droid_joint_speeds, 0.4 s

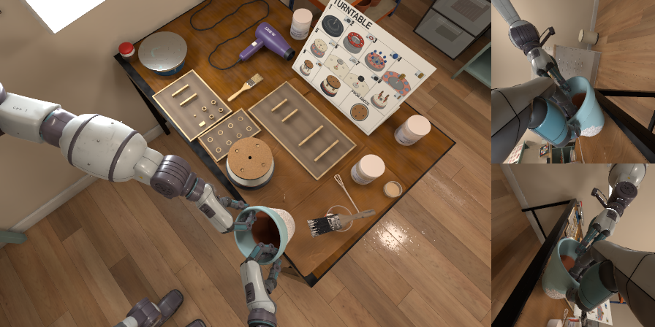R joints 79 58 -99 131 -8 -40 21, 568 -83 889, 74 -5 -67, 15 98 9, 5, tips 22 47 152, 34 72 154, 9 73 154. L joints 82 59 -94 118 -98 12 102, 604 68 889, 67 -32 -67, 35 93 -9, 5, tips 22 -46 153, 33 -71 154, 10 -71 154. Torso joints 507. Base. Camera 513 -40 1695, 22 26 -94, 73 -68 -1

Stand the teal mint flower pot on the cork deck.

[0.17, -0.01, -0.09, -0.02, 0.21, 0.08, -0.01, 1.00, 0.000, 0.000, 0.000, 0.000, 0.000, 0.000, 0.000, 0.000, 0.000, 0.06, -0.01, 0.01, -0.02, 0.16, 0.10, -0.01, 1.00, 0.000, 0.000, 0.000, 0.000, 0.000, 0.000, 0.000, 0.000, 0.000, -0.002, 0.000, 0.000, 0.000]
